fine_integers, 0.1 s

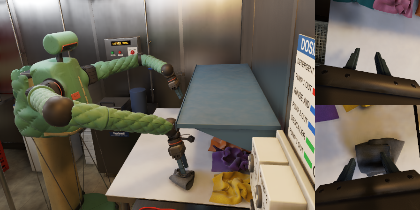R 882 -318 939, 32 -19 -93, 2 -98 20, 65. L 732 359 1069, 42 -1 -91, 0 -100 0, 40. Base. Camera 1104 -1336 1646, -29 89 -34, 96 28 -8
88206,-31806,93851,29022,761,4749,6534,73215,35917,106943,30616,-36,6827,4039,0,0,0

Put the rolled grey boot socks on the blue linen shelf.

88353,-31861,92916,29076,742,4814,6530,73233,35928,106930,30613,-33,6829,4039,-19,0,0
